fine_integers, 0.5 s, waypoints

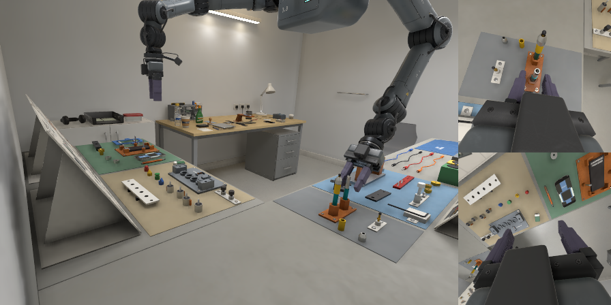R 577 -161 286, 0 0 -100, 0 -100 0, 94. L 108 365 81, 67 19 -71, 28 -96 0, 36. Base. Camera 719 844 360, -40 -87 -28, -91 40 4
57708,-16071,28623,-31410,2,16,9400,10786,36503,8144,-27859,-3926,-11365,3629,0,0,0

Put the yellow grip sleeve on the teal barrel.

57781,-16090,28576,-31403,-3,23,9400,14233,39353,16144,-26814,-10588,-6844,3629,2,-11,0
